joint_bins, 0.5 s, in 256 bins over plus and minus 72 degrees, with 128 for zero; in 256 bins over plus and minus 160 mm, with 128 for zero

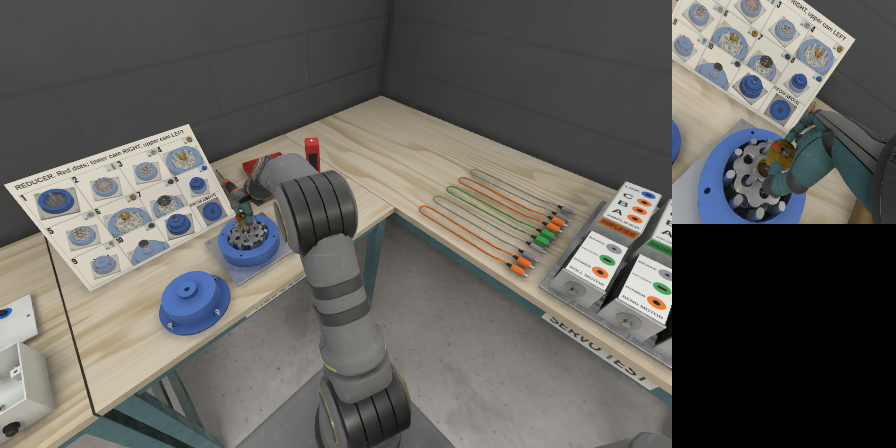R joints 19 30 1 91 41 31 -41, 591 -85 115, 1 25 -97, 100 -5 0, 20, tips 14 16 91, 14 61 91, 5 37 54. Torso joints 515. Base. Camera 0 104 669, 52 -47 -71, -67 -75 0

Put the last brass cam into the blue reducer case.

133 134 134 130 135 121 118 16 128 128 128 128 128 128 128 128 128 128 128 128 128
